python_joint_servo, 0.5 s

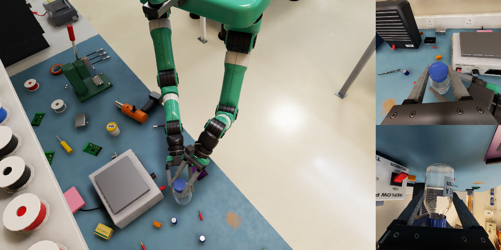R joints -42 46 45 -1 -25 1, 518 264 69, 68 60 -42, -66 75 0, 69. L joints 16 23 114 -161 85 -16, 519 265 137, 81 -11 -58, -13 -99 0, 45. Torso joints 257. Base. Camera 722 528 1020, -41 -37 -84, -57 82 -8
right.servo_j([-0.734, 0.797, 0.777, -0.024, -0.442, 0.026])
right.gripper.move(0.069)
left.servo_j([0.277, 0.408, 1.986, -2.809, 1.485, -0.275])
left.gripper.move(0.045)
torso.move(0.257)
base.move(0.000, 0.000, 0.000)

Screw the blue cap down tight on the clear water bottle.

right.servo_j([-0.735, 0.794, 0.781, -0.026, -0.439, 0.028])
right.gripper.move(0.059)
left.servo_j([0.371, 0.452, 1.884, -2.590, 1.520, -0.482])
left.gripper.move(0.041)
